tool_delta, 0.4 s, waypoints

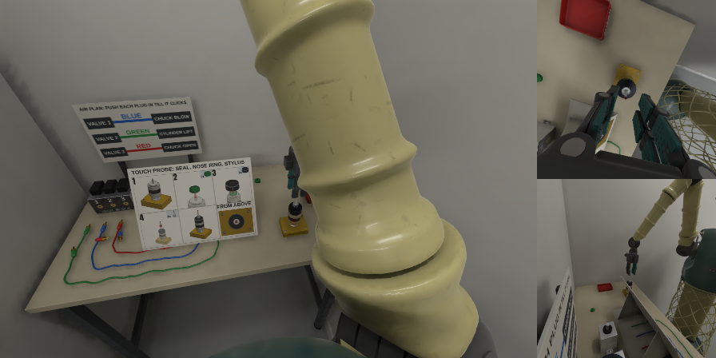R 97 522 574, 0 100 0, 23 0 -97, 34. Base. Head -40 40. Camera 738, 0 64 77, 100 0 0

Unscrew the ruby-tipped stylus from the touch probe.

R500500525500500596500 B500500500 E501500
